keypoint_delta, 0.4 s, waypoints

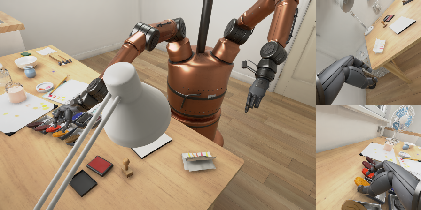R -352 545 600, -34 78 -52, -84 -1 54, 21, tips 13 16 104, 13 63 105, 5 37 63, -8 34 56. L 352 460 641, -8 100 -5, 49 8 87, 9, tips 12 -24 105, 13 -55 106, 5 -36 62, -8 -34 55. Camera 594, 2 58 81, 100 -3 0

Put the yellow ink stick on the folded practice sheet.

R496521492504499497496499502t500500500i500500500m500500500r500500499 L500500500498500496503500504t500500500i500501499m500500500r500500500
